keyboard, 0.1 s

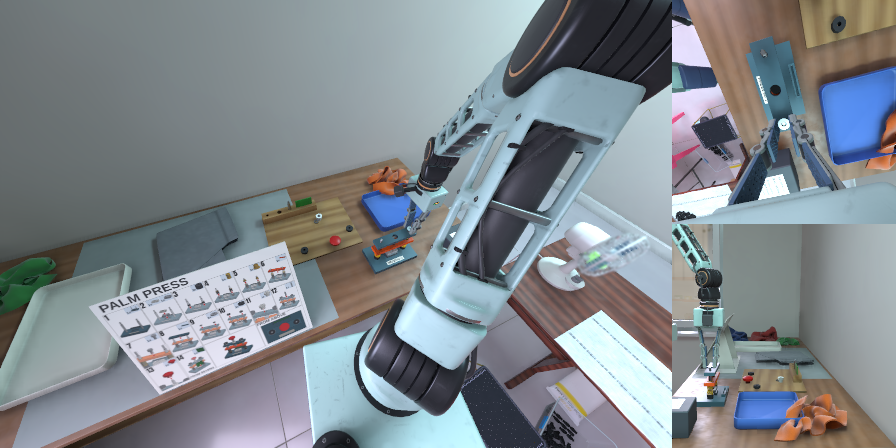R 252 586 467, 0 100 0, -39 0 92, 19. Base. Camera 736, 0 78 63, 100 0 0

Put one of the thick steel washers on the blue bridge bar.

> f2 x19
